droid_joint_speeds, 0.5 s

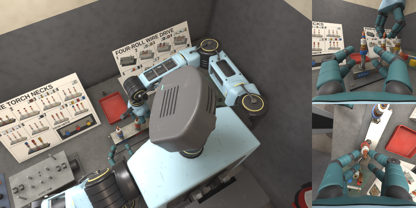R joints 85 17 -95 108 -96 85 -107, 358 17 176, 0 0 -100, 94 33 0, 18, tips 19 -17 131, 19 17 131, -19 17 131, -19 -17 131. L joints 29 55 -121 111 -101 -92 -140, 290 151 120, 90 -38 22, -39 -92 0, 42, tips 19 29 131, 19 -30 132, -19 -29 131, -19 29 131. Torso joints 783. Base. Camera -88 165 1079, 45 -23 -86, -49 -87 -2

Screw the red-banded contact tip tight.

[0.03, -0.07, -0.03, -0.11, 0.02, -0.03, -1.34, 0.84, 0.000, 0.000, 0.000, 0.000, 0.000, 0.000, 0.000, 0.000, 0.000, 0.000, 0.000, 0.000, 0.00, 0.00, 0.00, 0.00, 0.00, 0.00, 0.00, 0.62, 0.000, 0.000, 0.000, 0.000, 0.000, 0.000, 0.000, 0.000, 0.000, 0.000, 0.000, 0.000, 0.000, 0.000, 0.000, 0.000]
